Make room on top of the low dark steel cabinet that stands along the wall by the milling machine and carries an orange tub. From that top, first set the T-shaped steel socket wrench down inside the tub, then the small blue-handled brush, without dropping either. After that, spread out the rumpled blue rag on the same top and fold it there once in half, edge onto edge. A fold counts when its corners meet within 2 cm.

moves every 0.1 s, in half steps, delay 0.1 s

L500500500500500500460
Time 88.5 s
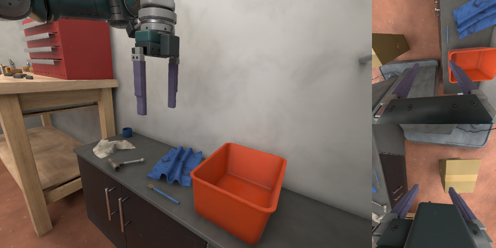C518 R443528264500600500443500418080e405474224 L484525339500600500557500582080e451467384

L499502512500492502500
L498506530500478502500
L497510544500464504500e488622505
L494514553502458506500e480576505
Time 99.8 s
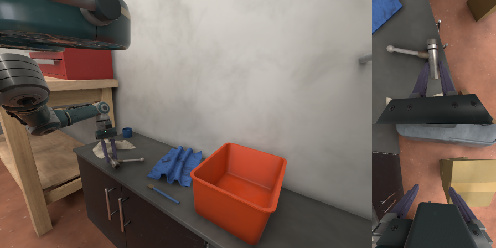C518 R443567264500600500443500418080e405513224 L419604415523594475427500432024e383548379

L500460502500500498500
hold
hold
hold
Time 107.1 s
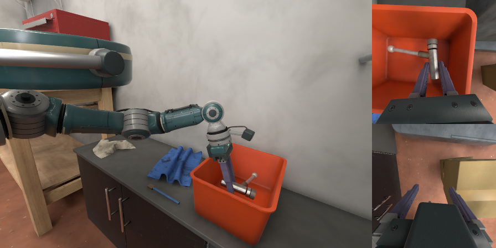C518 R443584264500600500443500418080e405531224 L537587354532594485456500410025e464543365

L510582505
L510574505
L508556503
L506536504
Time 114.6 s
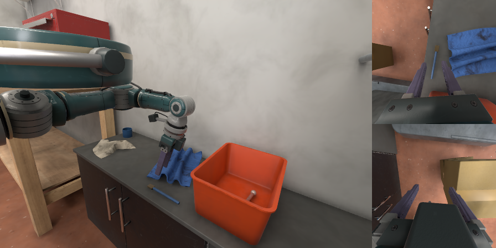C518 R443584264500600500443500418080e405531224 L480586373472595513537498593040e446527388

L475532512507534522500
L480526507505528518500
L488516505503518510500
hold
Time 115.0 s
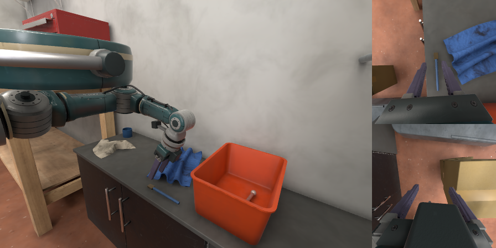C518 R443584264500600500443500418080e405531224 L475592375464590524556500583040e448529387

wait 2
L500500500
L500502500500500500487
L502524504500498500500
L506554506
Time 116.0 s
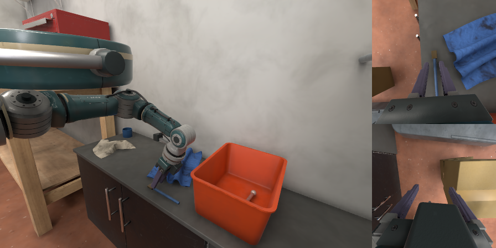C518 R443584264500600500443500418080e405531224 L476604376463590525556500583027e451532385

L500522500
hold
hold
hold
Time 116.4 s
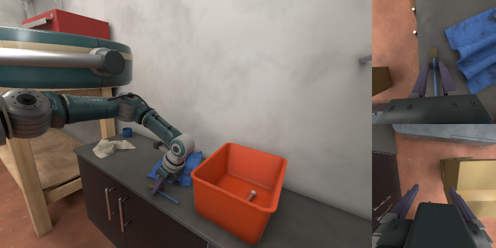C518 R443584264500600500443500418080e405531224 L476610376464590525556499583027e452534384

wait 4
L498500498500500500474
hold
L500500500
hold
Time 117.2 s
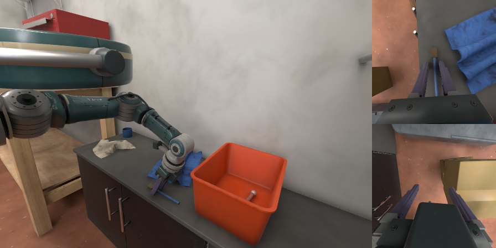C518 R443584264500600500443500418080e405531224 L476610376464590525556499583027e452534384

hold
hold
hold
hold
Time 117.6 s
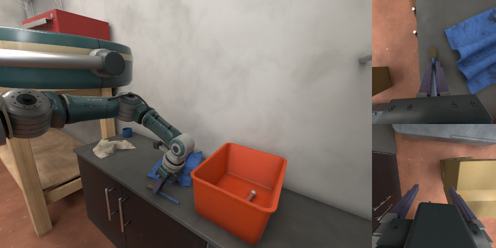C518 R443584264500600500443500418080e405531224 L476610376464590525556499583008e452534384

L500488500
L502460502
L509436507500506500500
L515430519500520502500
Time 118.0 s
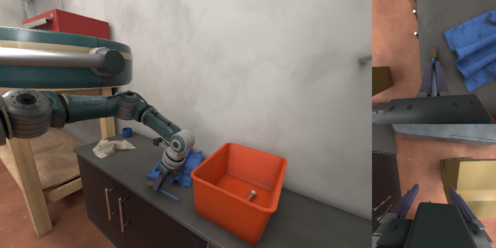C518 R443584264500600500443500418080e405531224 L476605376464590525556499583008e451533384

L524434526500538502500
L532444532500550500500
L537454536500558500500
L539460537500560500500
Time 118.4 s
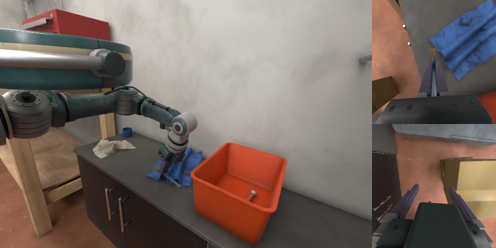C518 R443584264500600500443500418080e405531224 L482592382472590533576500565008e449530386

L541462539500560500500
L545460539500560500500
L548460535502562500500
L550460529502562500500
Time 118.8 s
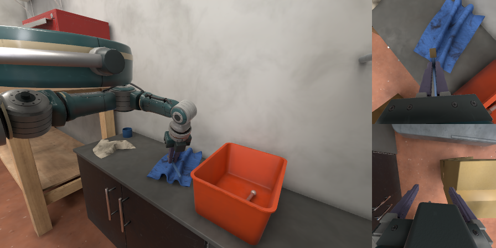C518 R443584264500600500443500418080e405531224 L490584389487590541596500529008e448528387

L550462521500562500500
L549464515500560500500
L553464506500560498500
L554466498500560498500
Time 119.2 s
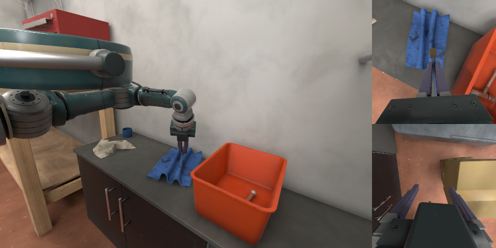C518 R443584264500600500443500418080e405531224 L500577393505590543599501488008e446526388

L561470488500562498500
L574476475500562500500
L590482462500560500500
L603492447500560498500
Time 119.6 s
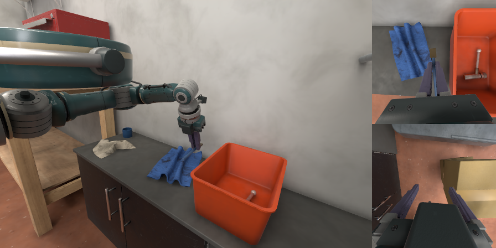C518 R442584264500600500443500418080e405531224 L513571390522590537586500449008e447527387

L612500436502560498500
L612506432502560498500e563520429
L602506437502554498500
L583502450502544496500
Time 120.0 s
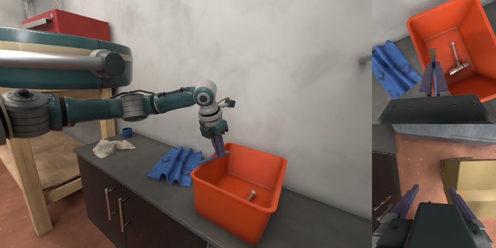C518 R443584264500600500443500418080e405531224 L534572378534591525559500419008e460533375

L558504464500532498500
L531502482500518498500
hold
L502500500
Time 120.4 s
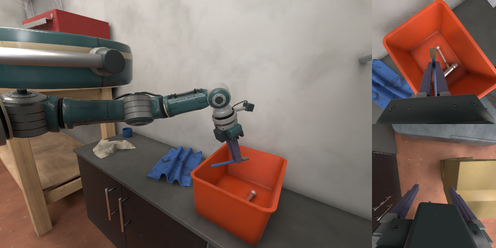C518 R443584264500600500443500418080e405531224 L544572371539590518542500409008e466531364

L500500500
hold
hold
L502530498
L504562496
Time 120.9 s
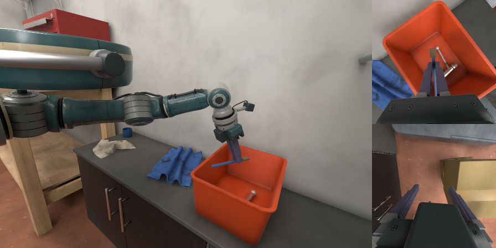C518 R443584264500600500443500418080e405531224 L544572371540590518542500409008e466531364

L506594494
L506604494
L504608496
L502600498
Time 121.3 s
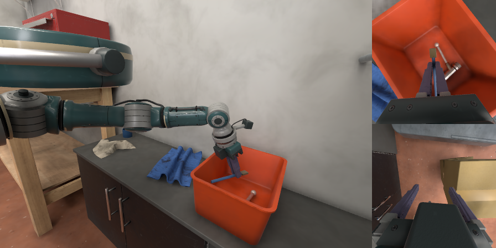C518 R443584264500600500443500418080e405531224 L545588370539590519543500410008e466538363

L500582500
L500562500
L500542500
L500526500
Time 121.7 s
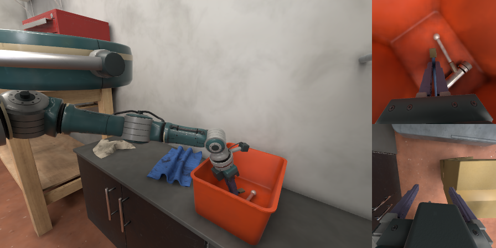C518 R443584264500600500443500418080e405531224 L545605370540590518543500410008e466544360

L500512500
hold
L500500500
hold
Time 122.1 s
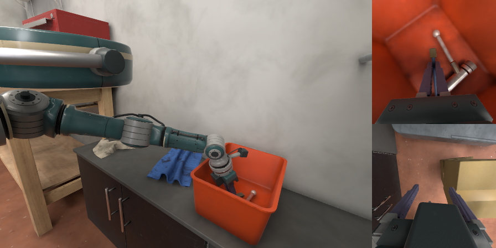C518 R443584264500600500443500418080e405531224 L545609370540590518543500409008e466546358

hold
L500500500500500500516
hold
hold
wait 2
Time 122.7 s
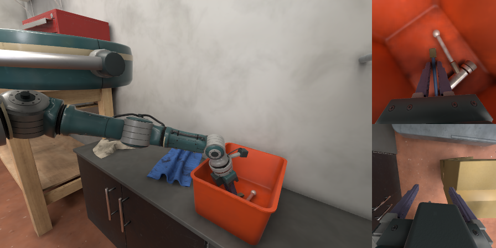C518 R443584264500600500443500418080e405531224 L545609370540590518543500409021e466546358

hold
L500484500
L498454500
L498422500
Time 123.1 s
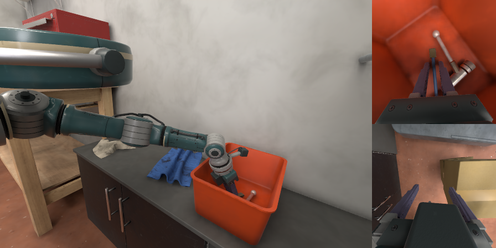C518 R443584264500600500443500418080e405531224 L545607370540590518542500409024e466545359

L498396500
L496382502
L490378505502500500500
L471392518500492504500
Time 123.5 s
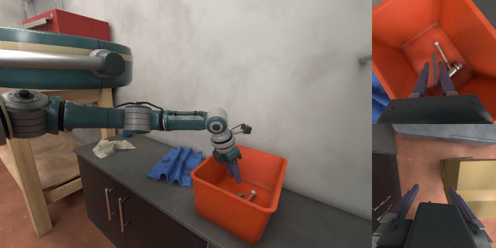C518 R443584264500600500443500418080e405531224 L544586370540590518542500409024e465539365

L443420540497482508500
L416452564491472511500
L401482577491468513500
L393498579489466515500
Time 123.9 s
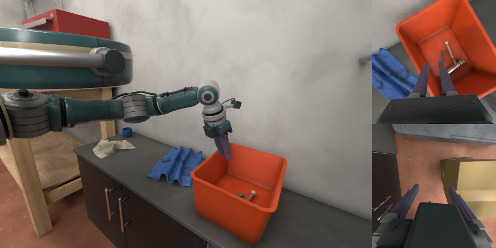C518 R443584264500600500443500418080e405531224 L532571379533592520554499416024e461533373

L393504578489466515500
L395508577489466515500
L395518579489466515500e423464551
L397532575487466513500
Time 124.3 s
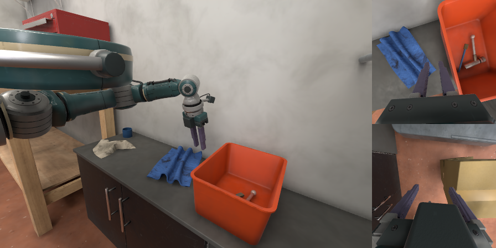C518 R443584264500600500443500418080e405531224 L512572395520596521572500430024e447526387

L401544573487468509500
L405550571487470509500
L406554569487470509500
L410552566487470509500
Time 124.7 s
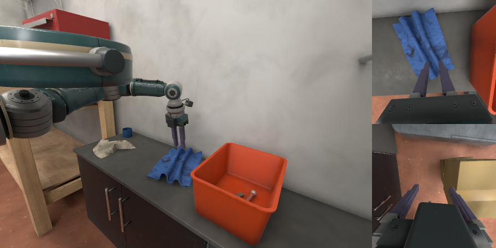C518 R443584264500600500443500418080e405531224 L493581409510598515585499447024e432521395

L412550564488470507500
L424544557490474507500
L439536546492480505500
L462524529494488504500
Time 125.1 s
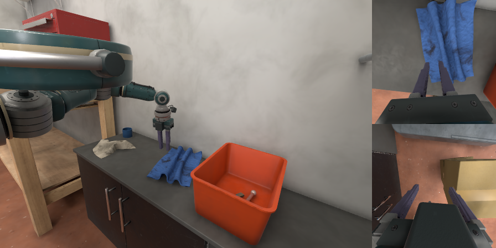C518 R442584264500600500443500418080e405531224 L476591421504600508594500465024e423521397

L481510515498494502500
L494502504
hold
hold
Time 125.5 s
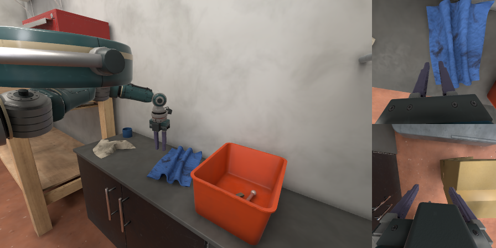C518 R443584264500600500443500418080e405531224 L473593424502600507595500468024e422522398

hold
L502524500500500500488
L502550500
L502564500
L502562500
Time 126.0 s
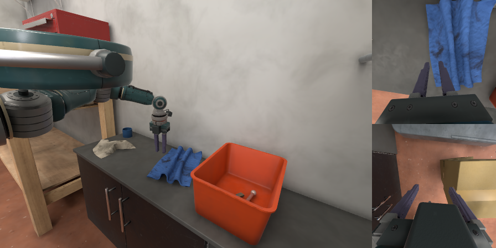C518 R443584264500600500443500418080e405531224 L473597424502600507595500468024e423523398

L502550500
L500536502
L500524502
L500518500
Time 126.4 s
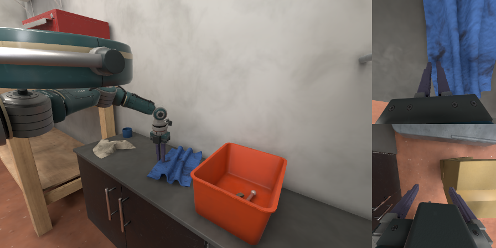C518 R443584264500600500443500418080e405531224 L473608424502600507595500469012e425527398

L500510500
hold
hold
L480502503498502500500
